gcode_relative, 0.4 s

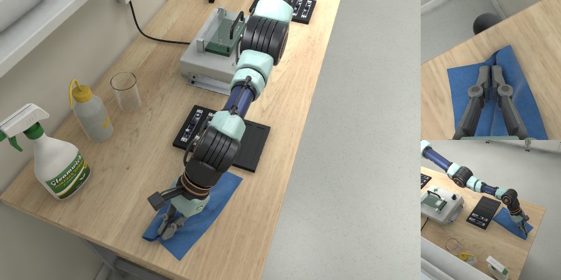R 619 -393 21, 34 -50 -80, -81 -59 2, 3. Base. Camera 875 -313 703, -59 4 -81, 9 100 -1

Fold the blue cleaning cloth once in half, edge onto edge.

G91 G1 X-1.5 Y-1.1 Z0.6 A0.0 B0.0 C0.0 S5.7
